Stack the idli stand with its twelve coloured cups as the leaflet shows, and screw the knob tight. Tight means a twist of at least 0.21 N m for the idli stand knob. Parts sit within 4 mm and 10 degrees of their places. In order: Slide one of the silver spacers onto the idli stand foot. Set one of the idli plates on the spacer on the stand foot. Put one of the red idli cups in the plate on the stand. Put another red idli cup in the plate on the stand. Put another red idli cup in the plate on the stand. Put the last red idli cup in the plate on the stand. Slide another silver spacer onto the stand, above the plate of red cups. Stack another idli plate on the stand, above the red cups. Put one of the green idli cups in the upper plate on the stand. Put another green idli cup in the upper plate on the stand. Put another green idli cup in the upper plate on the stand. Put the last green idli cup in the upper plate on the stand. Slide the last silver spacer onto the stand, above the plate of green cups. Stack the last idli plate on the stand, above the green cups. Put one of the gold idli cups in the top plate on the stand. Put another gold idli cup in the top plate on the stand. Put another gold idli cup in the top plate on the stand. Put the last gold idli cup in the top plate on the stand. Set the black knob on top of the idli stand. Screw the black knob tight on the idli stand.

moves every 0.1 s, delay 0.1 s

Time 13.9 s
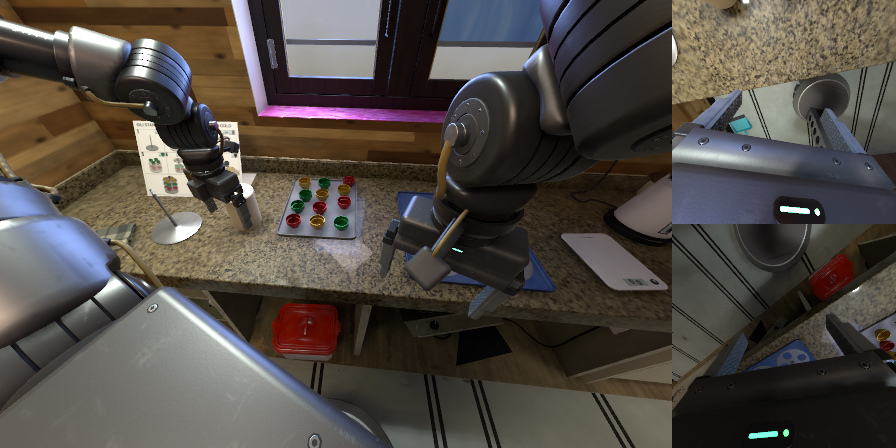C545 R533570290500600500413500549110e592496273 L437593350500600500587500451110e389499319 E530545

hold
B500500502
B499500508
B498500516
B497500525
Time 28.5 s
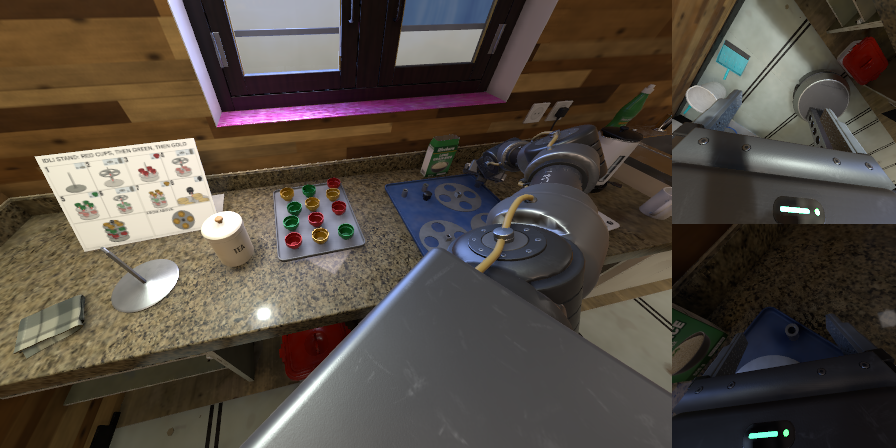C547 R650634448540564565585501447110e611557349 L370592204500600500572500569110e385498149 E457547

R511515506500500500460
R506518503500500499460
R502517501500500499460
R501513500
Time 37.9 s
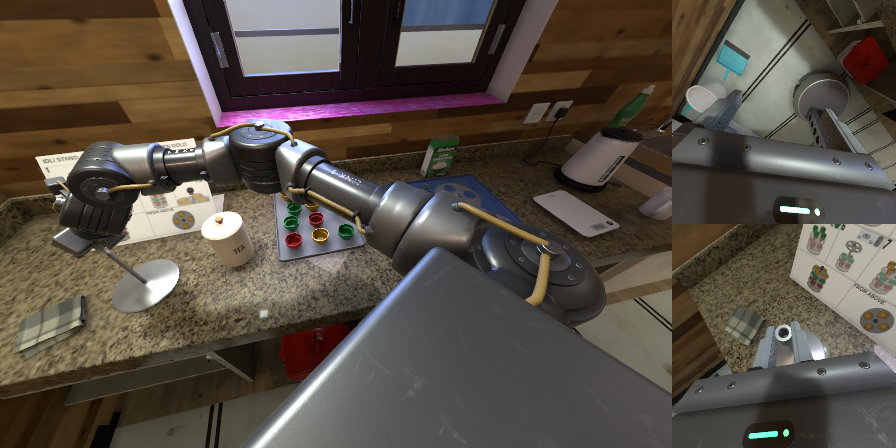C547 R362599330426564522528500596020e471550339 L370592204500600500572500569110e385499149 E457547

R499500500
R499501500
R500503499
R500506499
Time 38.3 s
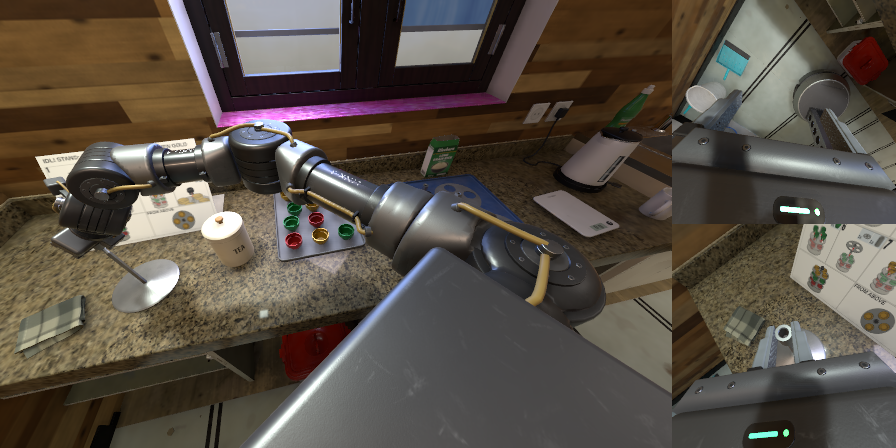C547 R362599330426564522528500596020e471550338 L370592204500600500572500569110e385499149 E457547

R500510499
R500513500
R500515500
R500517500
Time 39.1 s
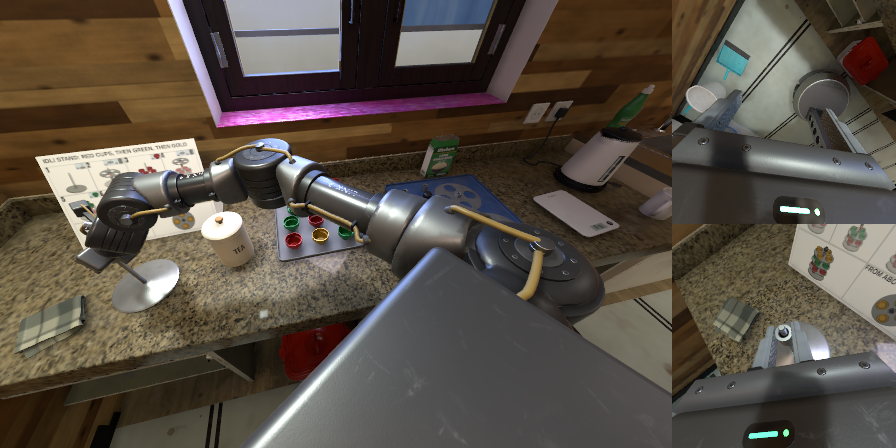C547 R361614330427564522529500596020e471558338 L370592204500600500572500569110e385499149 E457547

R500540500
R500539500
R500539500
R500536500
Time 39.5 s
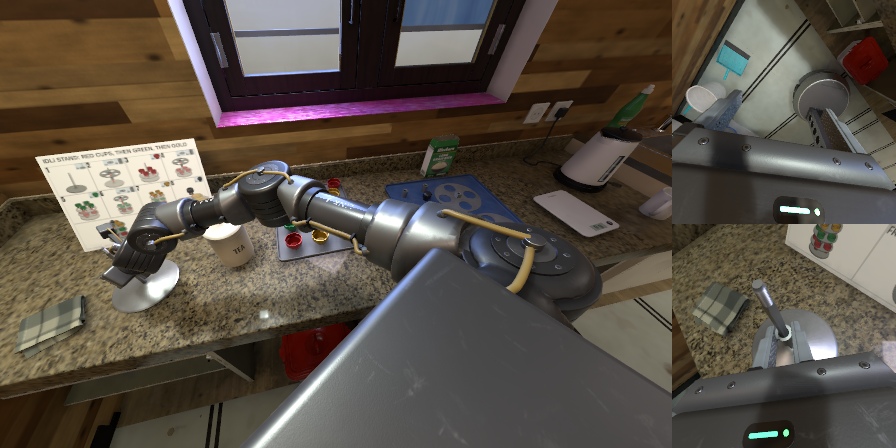C547 R361631330426564522528500596020e471568336 L370592204500600500572500569110e385499149 E457547

R500527500
R500516500
R500507500
hold
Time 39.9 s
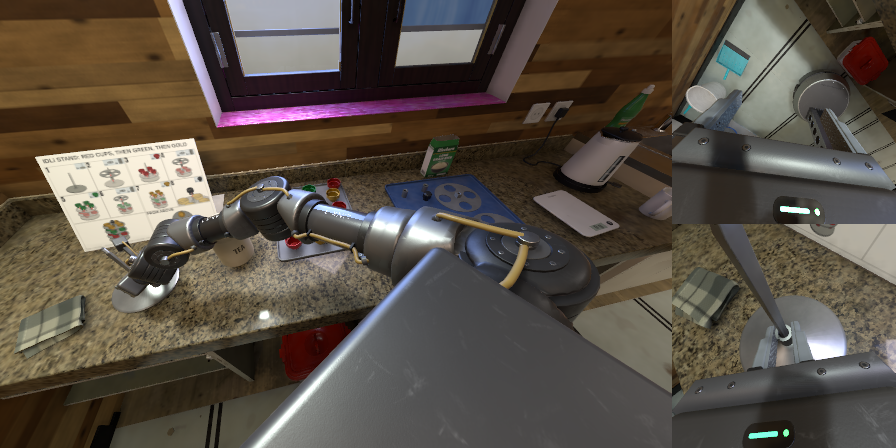C547 R361641330426564522528500596020e471575333 L370592204500600500572500569110e385499149 E457547

hold
hold
R500500500500500500516
hold
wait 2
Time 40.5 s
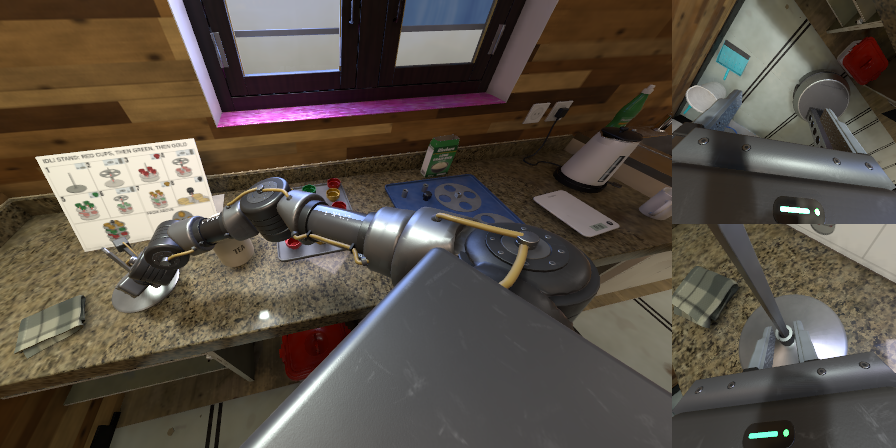C547 R361641330426564522528500596034e471576332 L370592204500600500572500569110e385499149 E457547

hold
hold
R510491497500500500504
R520482493
R529472491500501500500
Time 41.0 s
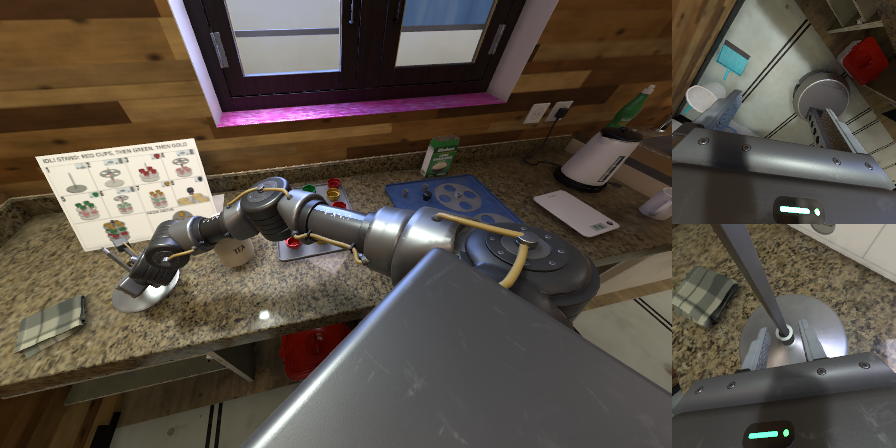C547 R363640330427564522528500596040e472575334 L370592204500600500572500569110e385499149 E457547

R535467491500502500500
R537461493500503500500
R538456496
R538454498500502499500e516473521
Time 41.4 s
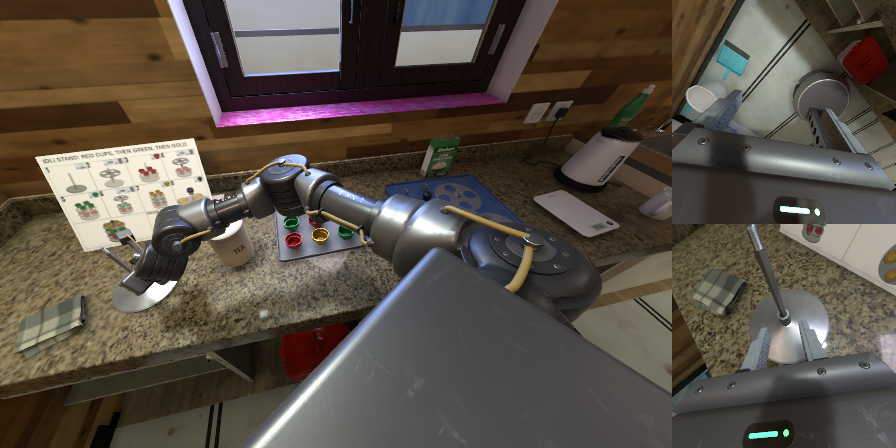C547 R376627326427564524531500595040e479569345 L370592204500600500572500569110e385499149 E457547

R539454502500502499500e516471519
R541456506500502500500e519470517
R544460511500502500500
R546469517500503499500
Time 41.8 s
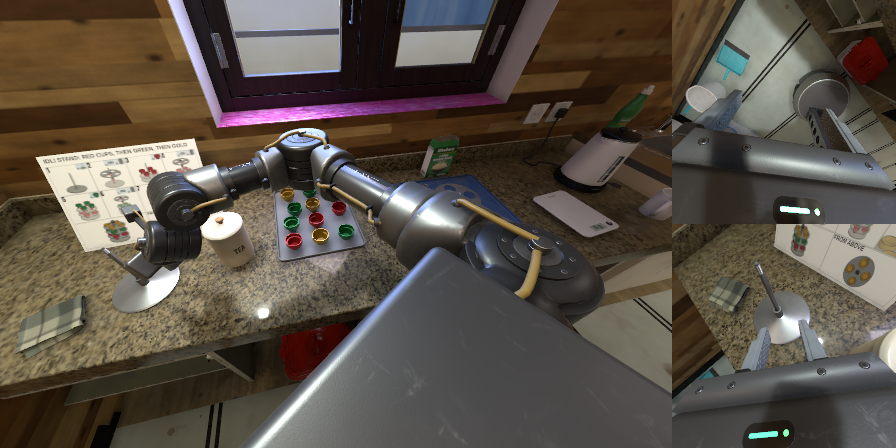C547 R392609327427564525533500594040e487558354 L370593205500600500572500569110e385499149 E457547

R549475522500503499500e532470521
R551484525500503499500e538470522
R553489528500503499500e544469521
R553495529500503499500e550475520
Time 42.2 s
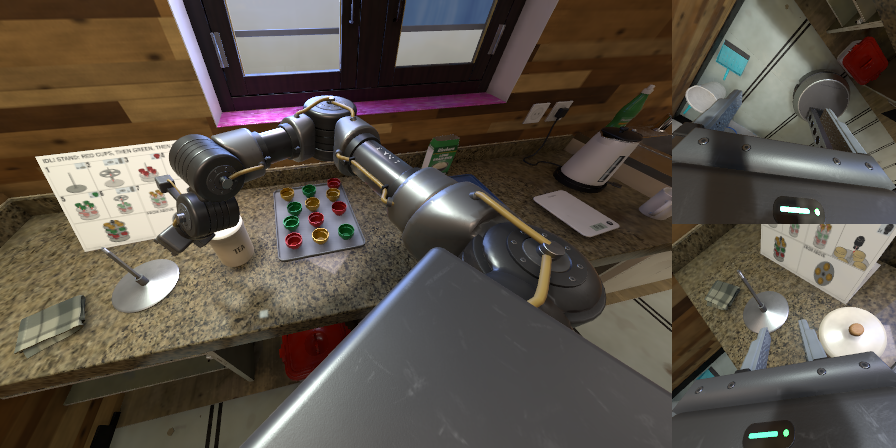C547 R412598335428564528537500593040e500547363 L370593204500600500572500569110e385499149 E457547

R553500530500503499500e554488519
R552502530500503499500e558501518
R552506530500503499500e561507515
R552508530499504499500
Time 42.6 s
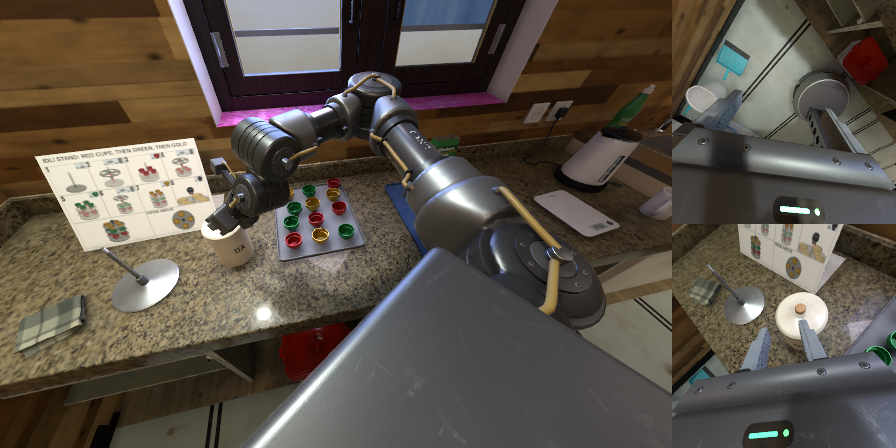C547 R433597347430564531540500591040e522541371 L370592205500600500572500569110e385498149 E457547

R551510529499504499500
R551510529500504499500
R552512528500504499500
R552514526499505499500
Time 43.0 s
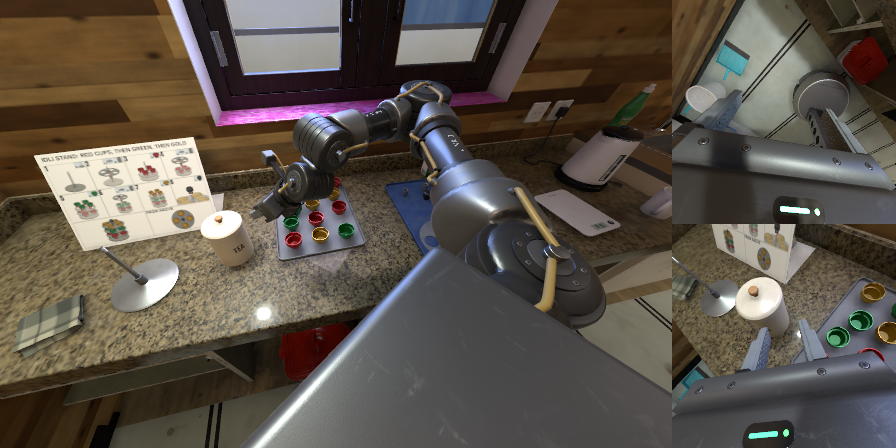C547 R454600359432565534545500589040e548546375 L370591204500600500572500569110e385498149 E457547

R552515524499505499500
R551515522499505498500
R553516521499506498500
R553516518499507499500
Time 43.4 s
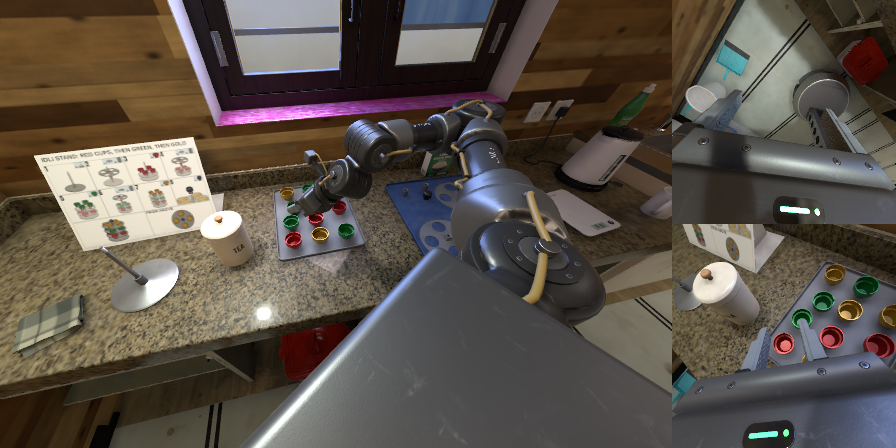C547 R475606370436567538551500586040e576553370 L370591204500600500572500569110e385498149 E457547

R555516516499508499500
R556516514499508498500
R558516512499509498500
R557516510499509499500
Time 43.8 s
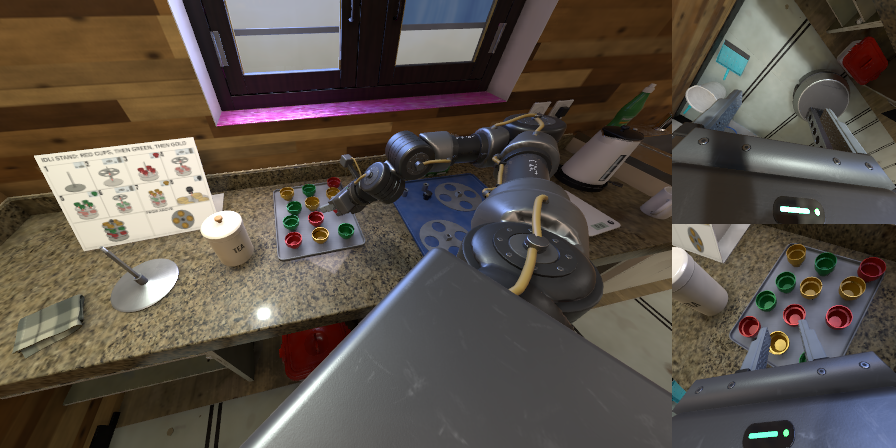C547 R497613377442569544560500580040e599555358 L370591204500600500572500569110e385498149 E457547

R557516508499510499500
R558516506499511499500
R560516503499511499500
R560514501499511499500
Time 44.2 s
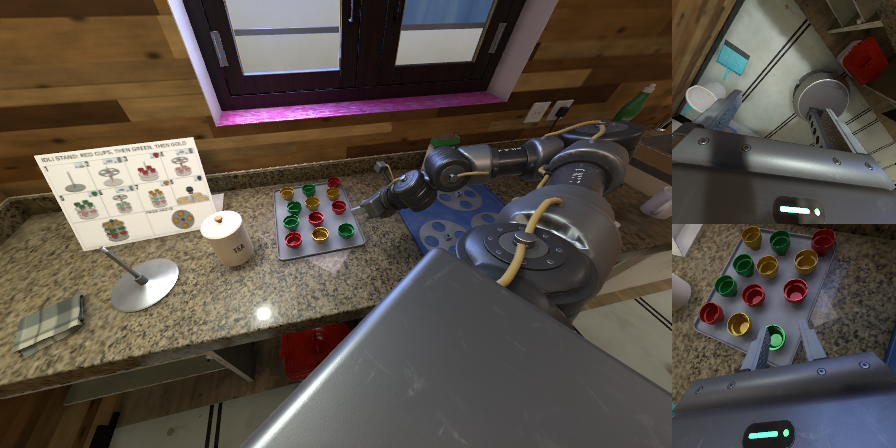C547 R521619381450570550571500570040e617551342 L370591204500600500572500569110e385498149 E457547

R559513500499512499500
R558512499499513500500e523492461
R558512498499513500500
R558511497500514500500
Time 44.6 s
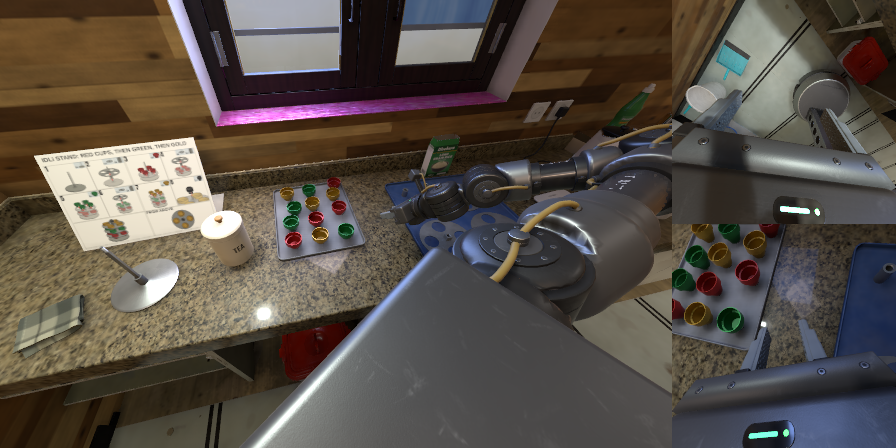C547 R546625381460572557582500557040e629546326 L370592204500600500572500569110e385498149 E457547

R560512496500514499500
R561512496499515499500
R560513495499515500500e511496465
R558513494499514500500e510500465
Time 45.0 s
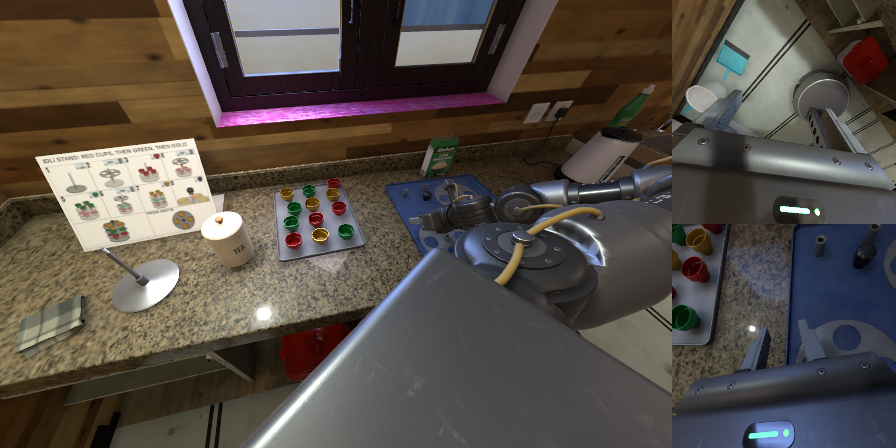C547 R570631380472572563592500540040e635543310 L370592204500600500572500569110e385499149 E457547

R555511492500512499500
R545509491500509499500
R532508492500506500500
R517505496
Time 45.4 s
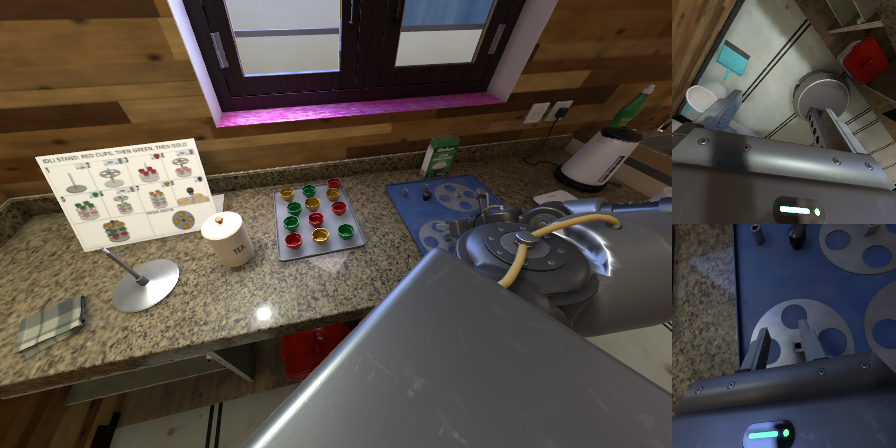C547 R592635377484573567597500524040e639543297 L370592204500600500572500569110e385499149 E457547

R506501499
hold
hold
hold
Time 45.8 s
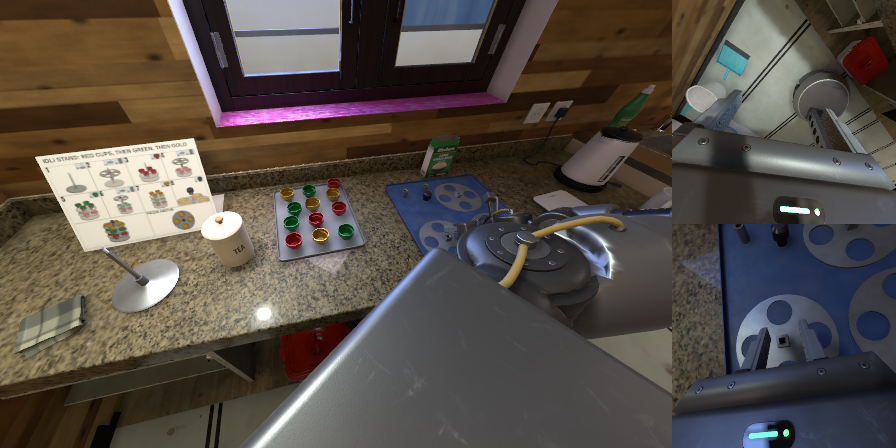C547 R597636376485573567598500521040e639543295 L370592204500600500572500569110e385498149 E457547

R496506497
R492512494
R494517496
R498518499
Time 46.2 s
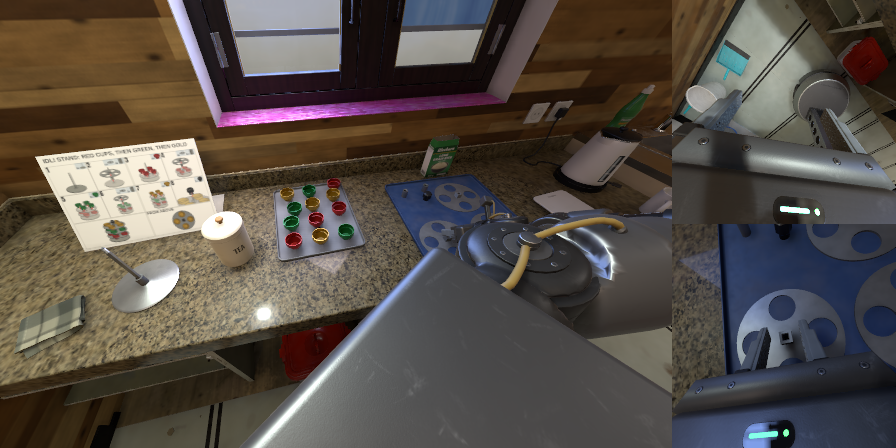C547 R595640375485573567598500521040e639545295 L370592204500600500572500569110e385499149 E457547

R500515500
R500510499
hold
hold
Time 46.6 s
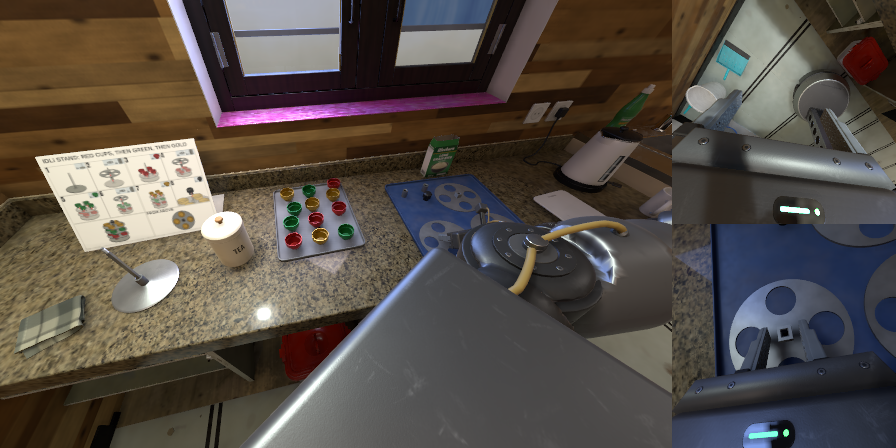C547 R595645374485573567598500521040e639550297 L370592204500600500572500569110e385499149 E457547

hold
hold
R501500500499501500460
hold
R500500500500500500500
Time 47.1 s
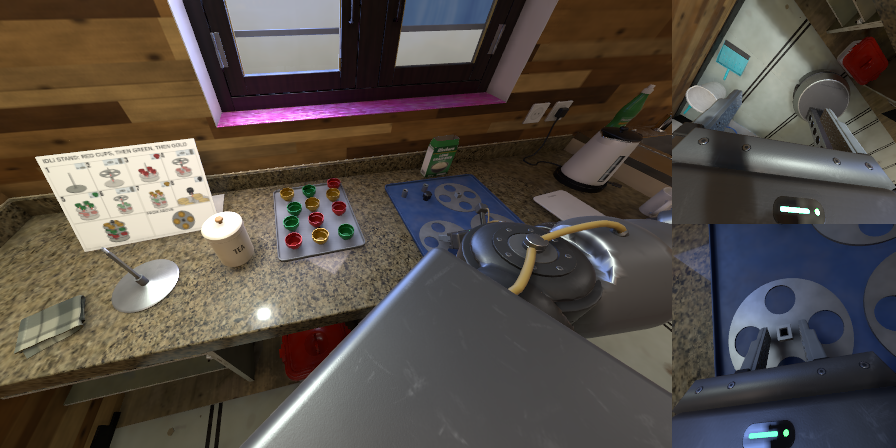C547 R595645374486573567598500521040e639549297 L370592204500600500572500569110e385499149 E457547

hold
hold
hold
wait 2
R499489500
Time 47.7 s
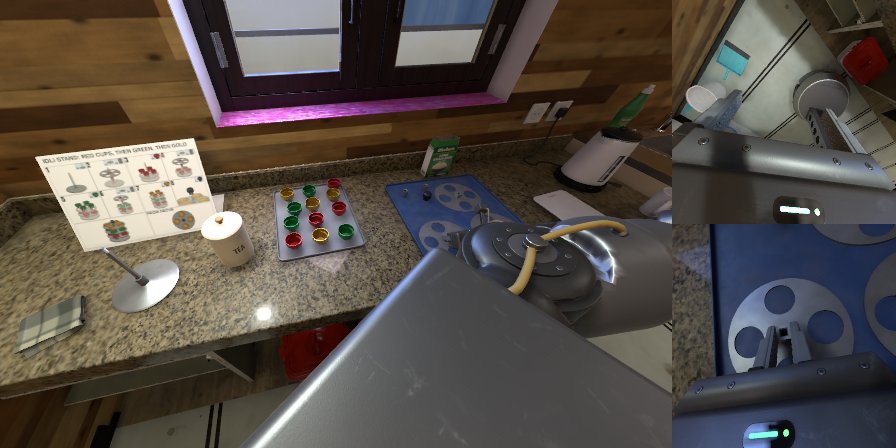C547 R595645374485573567598500521019e639549297 L370592204500600500572500569110e385498149 E457547

R499477501
R498465503e499475493
R496461506500501500500
R490463518500502500500
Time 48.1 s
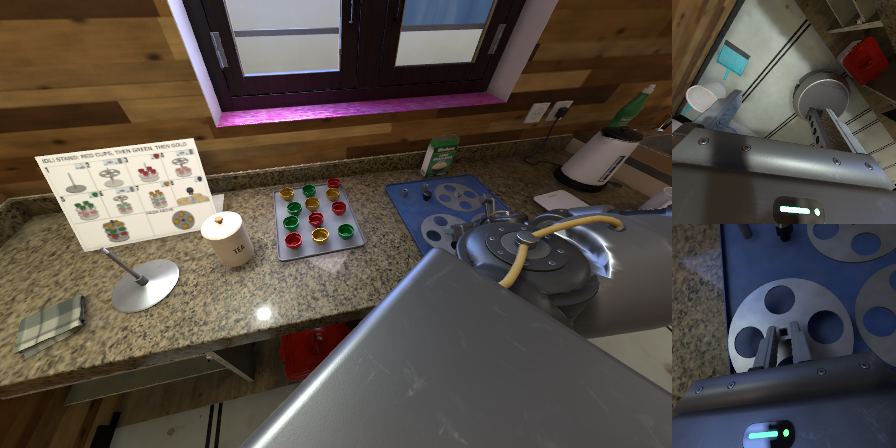C547 R594635375486573567598500521018e639543296 L370592204500600500572500569110e385498149 E457547

R485472531500503500500
R479485540501504500500
R478496541501504500500
R480501534500503500500
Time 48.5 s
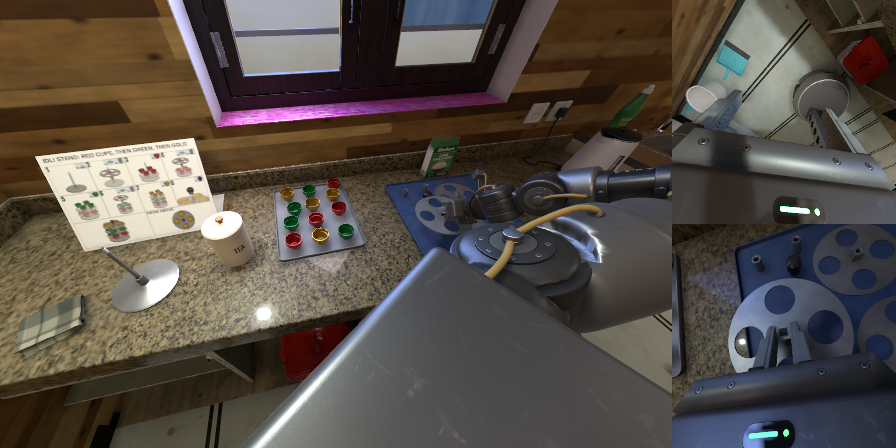C547 R588625387489573567599500516018e636535305 L370592204500600500572500569110e385498149 E457547

R486501524
R493500511
R497499503
hold
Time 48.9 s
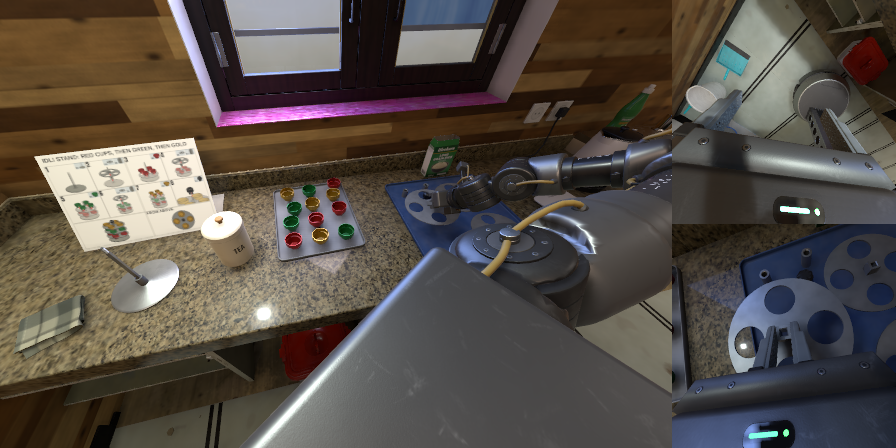C547 R582626396490573567599500514018e632538317 L370592204500600500572500569110e385498149 E457547

hold
hold
B500500503
B500500511
B500500524
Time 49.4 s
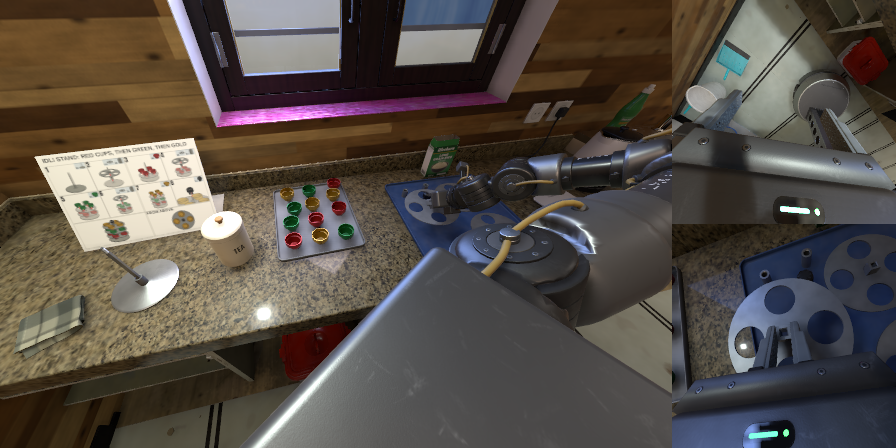C547 R582626396490573567599500514018e632538318 L370592204500600500572500569110e385498149 E457547

R499499500 L500500499 B500500538
R498499500 L500500498 B500500550
R498499500 B500500559
B500500566
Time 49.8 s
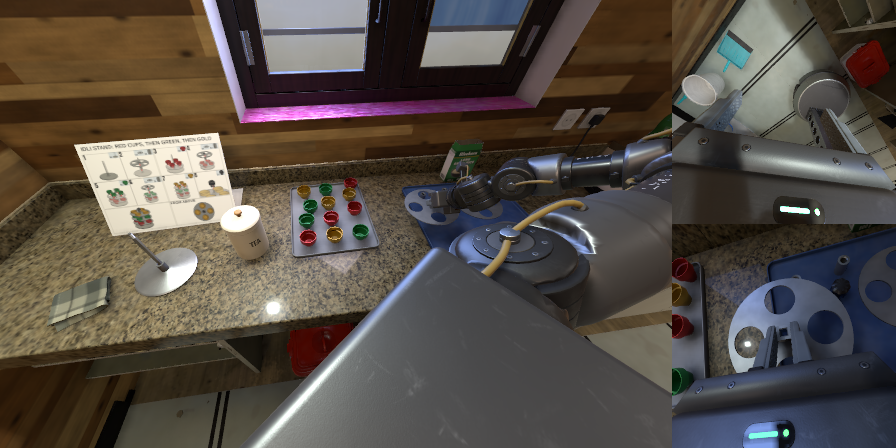C547 R582626396490573567599500515018e632538318 L370592204500600500572500569110e385498148 E457547

R499499500 L500500499 B500500573
Re501504499 L500500499 B501500578
B501500580
B501500580
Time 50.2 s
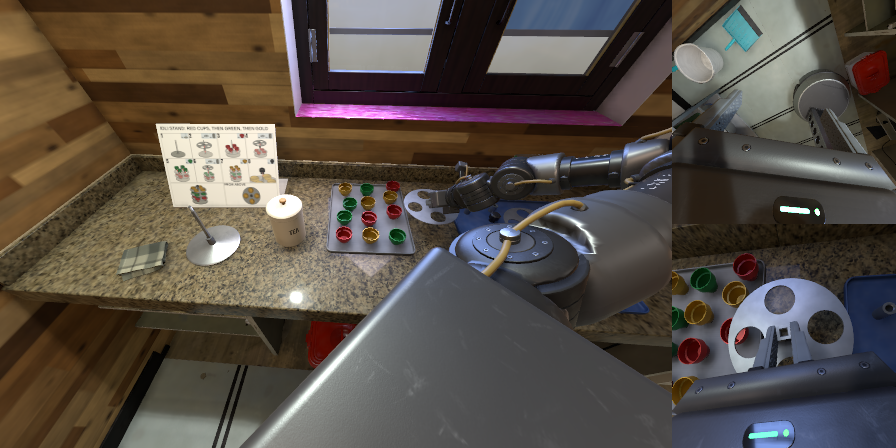C547 R582626396490573567599500515018e632538318 L370592204500600500572500569110e385499148 E457547

B501500579
L500500499 B501500572
B501500565
B501500558
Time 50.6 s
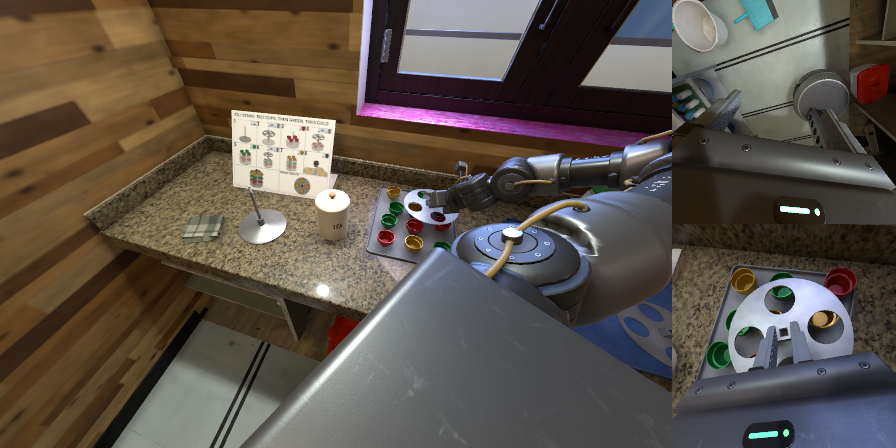C547 R582626396490573567599500514018e632539318 L370592204500600500572500569110e385499148 E457547

L500500501 B501500548
R501500499 B501500537
B501500523
B501500510
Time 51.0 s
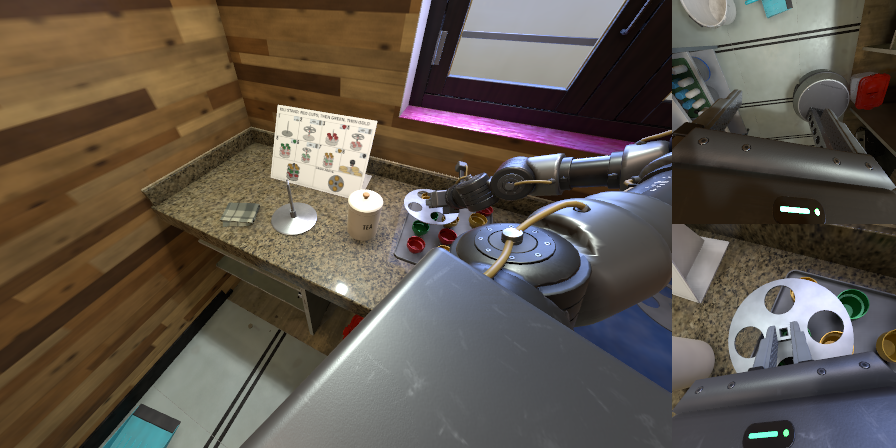C547 R582626396490573567599500514018e632539318 L370592204500600500572500569110e385499148 E457547

R502499500 L500499501
hold
L500500501
hold
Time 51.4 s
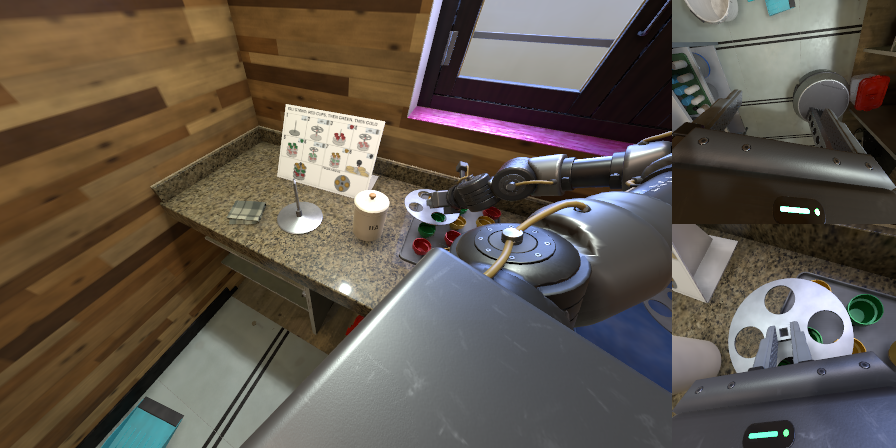C547 R582626396490573567599500514018e632539317 L370592204500600500572500569110e385498149 E457547

hold
hold
hold
R498489509
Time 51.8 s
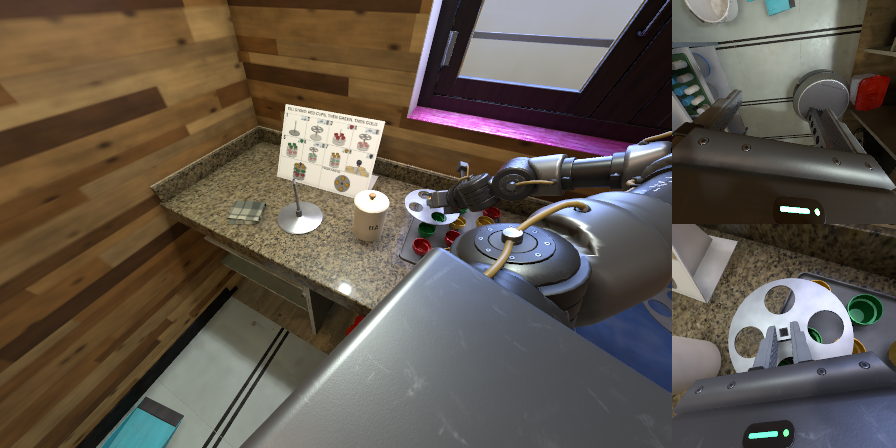C547 R582626396490573567599500514018e632539317 L370592205500600500572500569110e385498149 E457547

R495476519
R488464525
R481458526500498500500
R473457525500497500500
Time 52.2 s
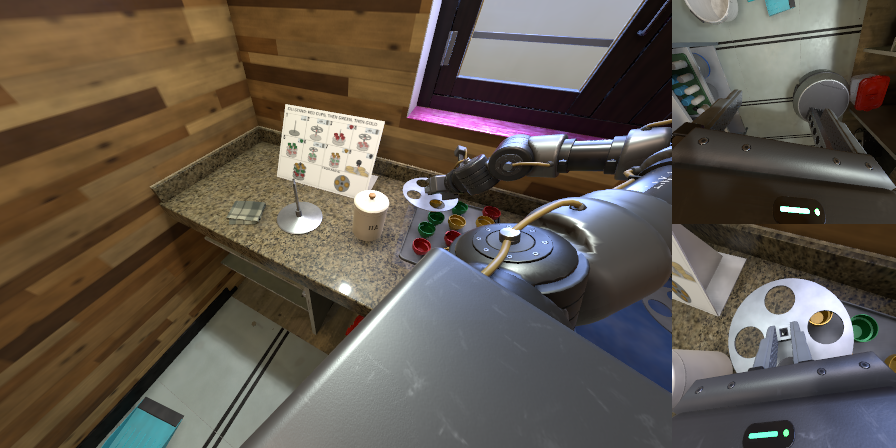C547 R579615404490573567599500515018e631537320 L370592205500600500572500569110e385498149 E457547

R467459522500496500500
R459465518500495500500e485512530
R453470515501494500500
R446478513501494500500
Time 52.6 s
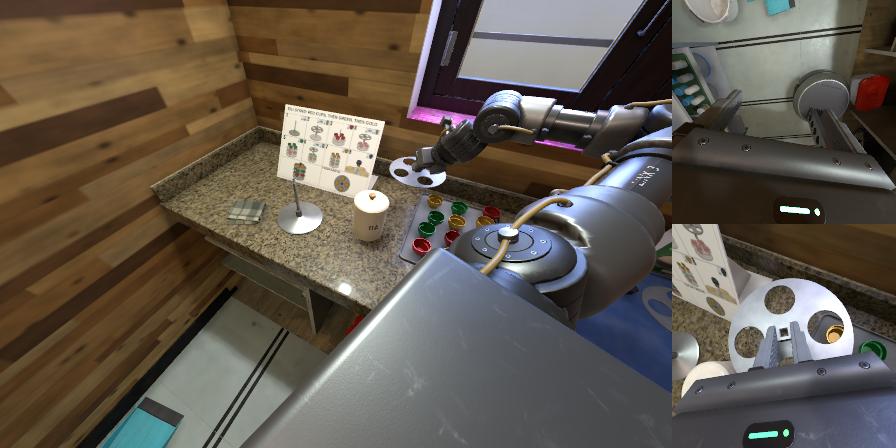C547 R564600412485574566598501521018e626538329 L370592205500600500572500569110e385498149 E457547

R443485509500494500500
R440491505500494500500
R442494501500495500500
R451496497501496500500
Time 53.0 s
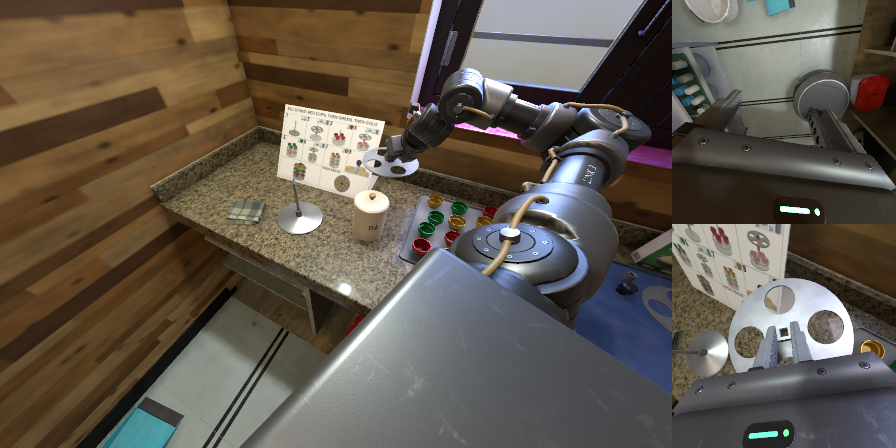C547 R541594415480574565595500530018e613547346 L370592204500600500572500569110e385498149 E457547

R462497494501497500500
R467497493500497500500e474503520 Le500500501
R469497492e476491517 Le500500501
R469495491500498500500e477483515 Le500500501
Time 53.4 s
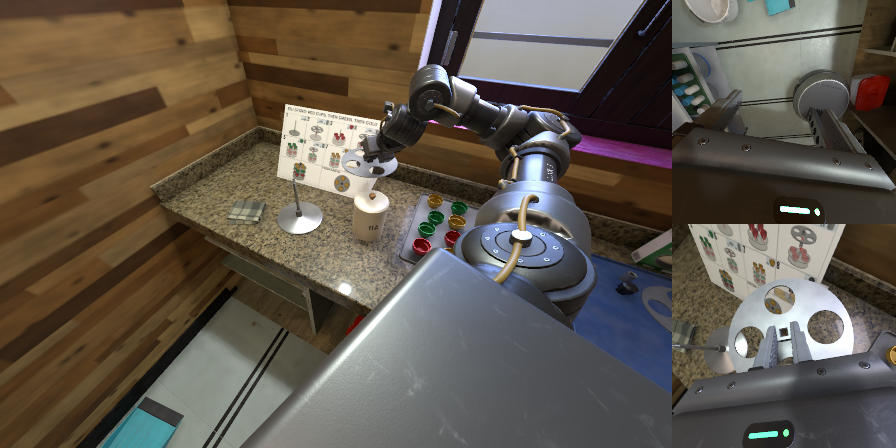C547 R525593413477573564594500534018e600553358 L370592205500600500572500569110e385498149 E457547

R469496489500498500500e477480513 Le500500501
R469496488500498500500e477480512
R464495485e469472514
R456493481500499500500e456465516
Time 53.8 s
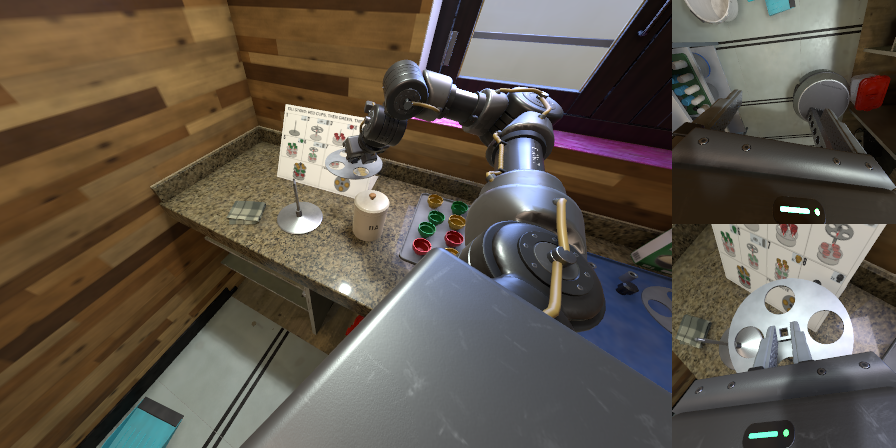C547 R512592408475573563593500536018e590546364 L370592205500600500572500569110e385498149 E457547

R450490478500501500500e443455515
R449491476500503500500e434451510
R450492478500508500500e423447503
R452494480500514500500e411446494
